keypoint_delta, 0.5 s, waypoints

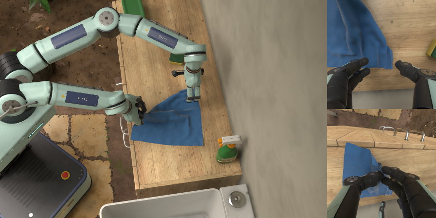R -80 1611 779, 30 91 30, -19 -25 95, 0, tips 0 -6 173, 15 9 176, -15 8 176. L 133 1609 892, 0 100 0, -15 0 99, 69, tips 0 49 177, 15 -43 178, -15 -43 178. Camera 2509, 1 90 44, 100 -1 0

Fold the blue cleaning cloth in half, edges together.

R500500499t500520489i500481491m500483492 L510525521506500473497500526t500485500i500513500m500512500
